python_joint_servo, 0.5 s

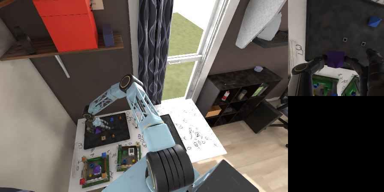R joints 23 90 50 81 97 -51 -20, 769 113 121, 0 0 -100, -24 -97 0, 46, tips 0 -37 175, 30 99 175, 0 33 178, -30 108 171. Torso joints 788. Base. Camera 4 154 1230, 55 -43 -72, -62 -79 0
arm.servo_j([0.394, 1.576, 0.873, 1.419, 1.688, -0.882, -0.346])
arm.gripper.move(0.046)
arm.move_thumb(0.000, -0.037, 0.175)
arm.move_index(0.030, 0.099, 0.175)
arm.move_middle(0.000, 0.033, 0.178)
arm.move_ring(-0.030, 0.108, 0.171)
torso.move(0.788)
base.move(0.000, 0.000, 0.000)

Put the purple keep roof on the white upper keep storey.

arm.servo_j([0.509, 1.471, 0.798, 1.738, 1.562, -0.804, -0.030])
arm.gripper.move(0.031)
arm.move_thumb(0.000, -0.023, 0.172)
arm.move_middle(0.000, 0.010, 0.171)
torso.move(0.782)
